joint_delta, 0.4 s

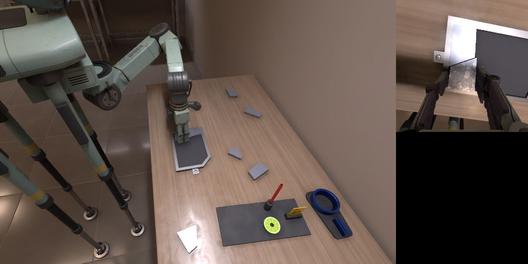R joints -22 109 76 133 67 87 -102, 443 -252 31, 0 0 -100, -19 -98 0, 51. Torso joints 618. Base. Camera 181 -772 650, 38 57 -72, 84 -54 2

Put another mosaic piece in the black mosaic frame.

R492499500508501497495497 B500500500
